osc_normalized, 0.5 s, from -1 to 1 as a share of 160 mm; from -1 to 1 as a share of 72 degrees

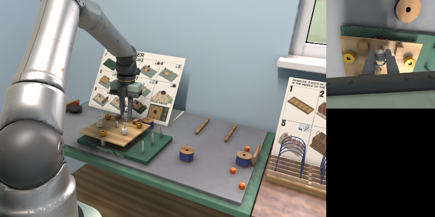R 615 178 100, 0 0 -100, 18 -98 0, 19. Base. Camera -250 -387 539, 84 40 -38, 44 -89 5

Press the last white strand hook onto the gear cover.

[0.000, 0.000, -0.083, 0.007, 0.004, 0.023, 1.00, 0.000, 0.000, 0.000]
